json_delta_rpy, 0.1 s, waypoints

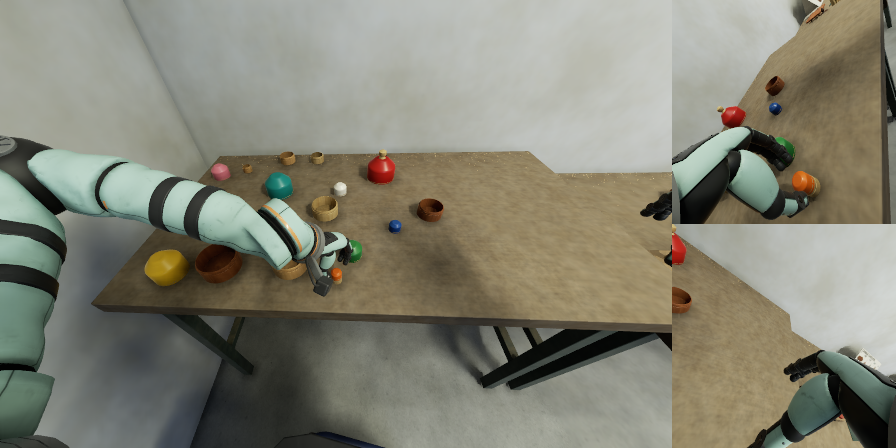R 478 -355 200, 0 1 -100, 93 -38 0, 81, tips 13 -10 103, 18 89 104, 3 89 105. L 450 90 51, 0 0 -100, -89 45 0, 35, tips 13 -16 104, 20 -63 105, 5 -63 105. Base. Head 12 32. Camera 192 18 435, 69 18 -70, 20 -98 -5

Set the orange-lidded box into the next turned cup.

{"right": {"position": {"x": 0.5, "y": 0.1, "z": -0.3}, "rotation": {"roll": -0.3, "pitch": 0.0, "yaw": 0.6}, "thumb": {"thumb_x": 0.0, "thumb_y": 0.1, "thumb_z": 0.0}}, "left": {"position": {"x": 0.8, "y": -0.2, "z": -15.4}, "grip": 0.44, "thumb": {"thumb_x": -0.1, "thumb_y": 0.3, "thumb_z": 0.0}, "index": {"index_x": 0.0, "index_y": -0.1, "index_z": 0.0}, "middle": {"middle_x": 0.0, "middle_y": -0.3, "middle_z": 0.8}}, "base": {"forward": -0.9, "left": 0.2, "turn_left": 0.0}, "head": {"pan": 0.7, "tilt": 0.6}}
